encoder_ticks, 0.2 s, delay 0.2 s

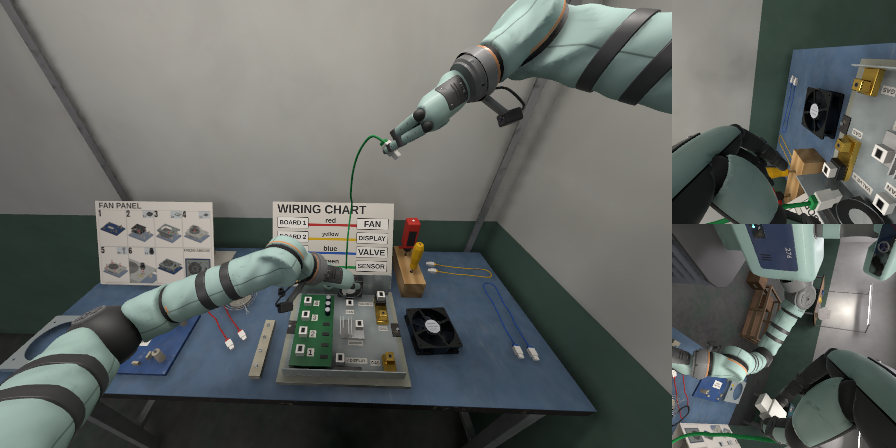R joints 121 62 -90 75 -38 90 30, 483 -75 544, 41 59 -69, -82 57 0, 3, tips 12 28 104, 13 51 105, 5 38 53. L joints 59 39 -51 109 76 -64 -15, 489 -3 212, 55 -9 -83, 10 99 -4, 33, tips 13 -8 105, 13 -71 105, 5 -36 62. Torso joints 296. Base. Camera 124 2 643, 82 3 -57, 3 -100 0
3429,2757,1026,2905,1614,3075,2393,3,12,28,104,13,51,105,5,38,53,2718,2497,1470,3293,2912,1319,1875,33,13,-8,105,13,-71,105,5,-36,62,296,0,0,2048

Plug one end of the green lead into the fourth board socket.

3429,2757,1026,2904,1614,3075,2392,0,14,46,97,16,32,97,5,38,52,2727,2484,1458,3252,2938,1322,1845,27,13,-13,105,13,-66,105,5,-36,62,296,0,0,2048
